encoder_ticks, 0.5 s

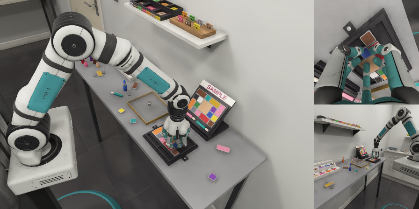R joints 4 29 109 -1 42 -109, 570 -37 38, 1 -2 -100, -27 96 -2, 32, tips 0 -23 146, 23 -8 147, 14 20 147, -14 20 147, -22 -7 146. Torso joints 662. Base. Camera 278 -606 826, 25 70 -67, 94 -34 0
2091,2374,3283,2034,2528,813,32,0,-23,146,23,-8,147,14,20,147,-14,20,147,-22,-7,146,662,0,0,2048

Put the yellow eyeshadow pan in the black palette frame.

2003,2282,3358,2031,2545,874,52,0,-34,146,32,-11,147,20,28,146,-21,27,146,-32,-11,146,662,0,0,2048
